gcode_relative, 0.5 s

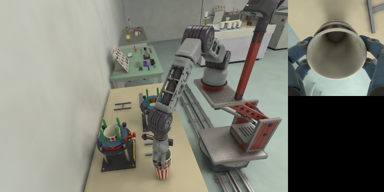R 696 479 178, 1 1 -100, -35 -94 -1, 70, tips 18 -43 146, 18 44 147, -18 44 147, -18 -43 147. Base. Camera 742 892 830, 1 -83 -56, -99 6 -11

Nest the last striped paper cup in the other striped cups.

G91 G1 X-0.2 Y-0.2 Z11.2 A0.0 B0.0 C0.0 S70.0
M100 (thumb) 0.0 1.1 0.0
M100 (index) 0.0 2.6 0.0
M100 (ring) 0.0 -2.7 0.1
